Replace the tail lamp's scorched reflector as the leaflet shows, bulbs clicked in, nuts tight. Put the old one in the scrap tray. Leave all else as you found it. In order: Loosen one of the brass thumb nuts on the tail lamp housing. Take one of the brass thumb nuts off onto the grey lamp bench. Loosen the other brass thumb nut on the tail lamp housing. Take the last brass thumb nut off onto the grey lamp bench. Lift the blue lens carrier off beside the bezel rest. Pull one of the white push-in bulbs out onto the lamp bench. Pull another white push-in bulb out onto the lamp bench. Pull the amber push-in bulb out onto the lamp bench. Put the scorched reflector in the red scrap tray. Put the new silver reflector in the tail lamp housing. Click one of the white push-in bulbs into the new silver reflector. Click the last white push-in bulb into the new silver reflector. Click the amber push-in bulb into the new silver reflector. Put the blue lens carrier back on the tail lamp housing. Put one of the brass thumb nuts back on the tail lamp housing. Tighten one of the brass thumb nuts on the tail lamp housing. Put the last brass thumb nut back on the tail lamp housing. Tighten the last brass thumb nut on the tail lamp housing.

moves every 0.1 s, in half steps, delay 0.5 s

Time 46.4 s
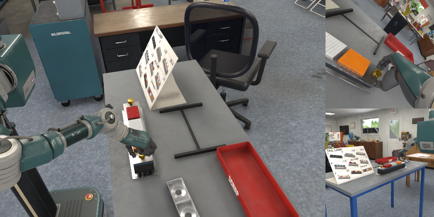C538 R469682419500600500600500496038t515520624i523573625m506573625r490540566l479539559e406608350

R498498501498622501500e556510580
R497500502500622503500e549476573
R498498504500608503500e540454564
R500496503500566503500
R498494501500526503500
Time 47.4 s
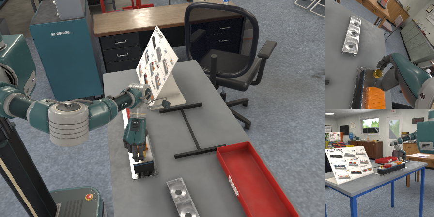C538 R469683419499600500479500402038t515520624i523573625m506573625r490540566l479539559e432608381

Rt500502500i500499499m500497500
Rt500504500i500499500
hold
Rt500502500i500499500m500499500
Rt501513496i499494498m500494497r500500498l500500499
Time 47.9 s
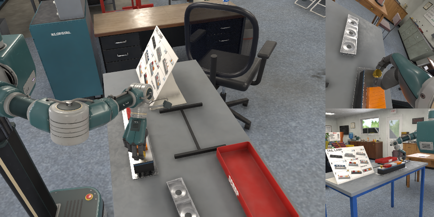C538 R469682419499600500479500402026t515527624i524568626m506568625r490540566l479539559e432608381

Rt502523491i499488496m499489495r500500497l501500497
Rt503528489i498486496m499486494
Rt502522492i499489497m499489496r500500497l501501497
R498496501500486500500m500489496r500500497l501501497
R498496501500446500500
R497498502499404498500r500500497l500500498e484444474
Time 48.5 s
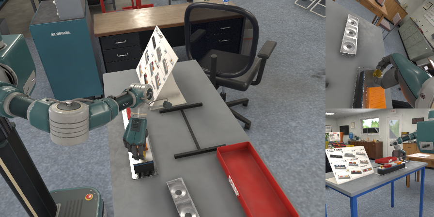C538 R469683419499600500479500402021t515530624i523566625m506565625r490540564l479539558e432608381

R497498502499382498500t503525491i498488496m500488495l500500498e470450450
R498496501500380500500t503528489i498486496m500486494r500501497l500500498
R498498501500380500500t504531487i498484495m499484493l500501498e443488418
R498498501500380500500t504531486
R498498501500378500500t504532486r499501499
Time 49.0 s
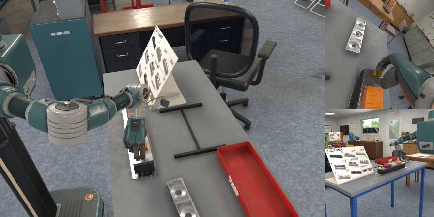C538 R469683419500600499522499403020t515531624i524566625m506565625r490540560l479540554e431605378

R498498501500380500500i497485495r499501499l500501499e410514410
R497498500500386500500
R497500500500394500500
R498500501500410500500r500501499
R498500501500426500500
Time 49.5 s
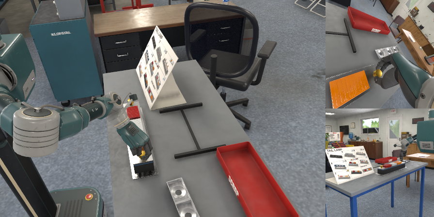C538 R469683419499600500592500460019t515531624i524564625m505564624r490541557l479541552e417600360

R497500502500436500500
R497500502500440500500
R497500502500442500500t502525490i498487496m501488495e498488501
R497500502500446500500t501522492i498489497m501490496e500510500
R497500502500446500500t501523491i498488496m501489496r500501500
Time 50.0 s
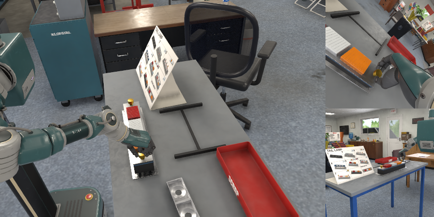C538 R469682419500600499590500543019t516531624i524565625m505564625r490542556l478542551e402600348

R497500502498446501500t502527489i498487495m500488495
R497500502498440501500t501524491i498488496m500489495
R497500502498430501500
R498500504501418502500
R498500504501406502500t501522492i499489497m501490496
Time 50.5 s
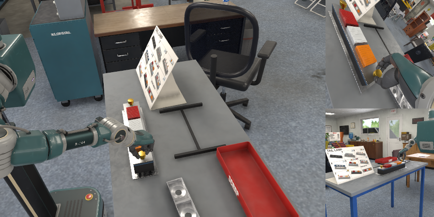C538 R469682419501600500556500583019t515531624i523565625m505564625r490543556l478542551e402599347

R498498504500392500500t502525490i499487496m501488495e565520554
R496498505500382500500t502528489i498486496m501487495
R496498505500378500500t503532487i497484495m500485494e579512581
R496498505498378501500t503532486
R496498505497378500500e568502589
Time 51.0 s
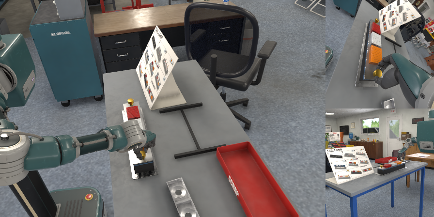C538 R469682419500600500502500600019t515530624i523565625m505564624r490543556l478542551e409607352

R496496505498378501500
R496496505498378501500e550490582
R496496505497378500500
R496496505496378498500e525478553
R498494504497402500500
